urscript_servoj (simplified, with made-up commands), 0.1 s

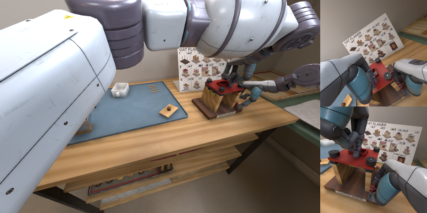R joints 91 88 -55 104 108 -49 9, 686 -475 52, -3 42 -91, 99 14 3, 14, tips 21 34 153, 23 82 155, 9 54 85. L joints 145 -15 -92 75 72 -92 96, 691 -396 164, 1 -1 -100, -99 -12 0, 0, tips 30 -54 100, 26 -60 154, 8 -54 93. Torso joints 279. Camera 263 -9 400, 78 -8 -62, -11 -99 0
right: servoj([1.5956, 1.5416, -0.9634, 1.8228, 1.8928, -0.8473, 0.1487])
right: rq_move(224)
right: set_thumb([0.021, 0.034, 0.153])
right: set_index([0.023, 0.082, 0.155])
right: set_middle([0.009, 0.054, 0.085])
left: servoj([2.5231, -0.2603, -1.6090, 1.3022, 1.2544, -1.6016, 1.6776])
left: rq_move(255)
left: set_thumb([0.030, -0.054, 0.100])
left: set_index([0.026, -0.060, 0.154])
left: set_middle([0.008, -0.054, 0.093])
set_torso([0.279])

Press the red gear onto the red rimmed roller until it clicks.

right: servoj([1.5973, 1.5413, -0.9607, 1.8225, 1.8930, -0.8515, 0.1503])
right: rq_move(232)
right: set_thumb([0.022, 0.035, 0.152])
right: set_index([0.023, 0.079, 0.154])
right: set_middle([0.009, 0.054, 0.086])
left: set_thumb([0.030, -0.055, 0.100])
left: set_index([0.025, -0.059, 0.154])
left: set_middle([0.009, -0.054, 0.093])
